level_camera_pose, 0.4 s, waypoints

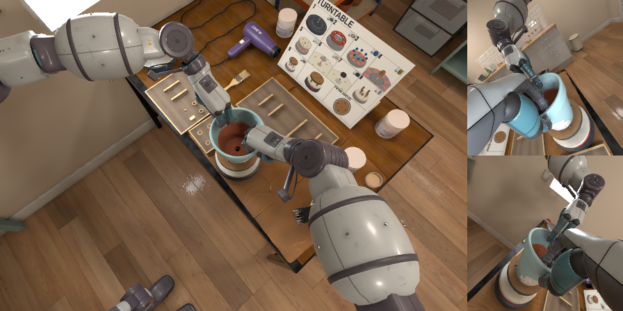R 61 706 268, -7 99 16, -71 -16 69, 7, tips 21 46 152, 33 73 154, 9 74 154. L -52 703 376, 13 99 -4, -70 13 70, 4, tips 21 -46 153, 33 -71 154, 9 -71 154. Base. Camera 1695, -1 94 34, 100 1 0
R515676317493599516429484569007t500500500i500500500m500500500 L487676344513599496430513570004t500500500i500500500m500500500 B500500500

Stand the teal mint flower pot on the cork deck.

R515676317494599516429484569012t500496500i500504500m499504500 L487675344513599496430512570000t503470487i497516494m498515492
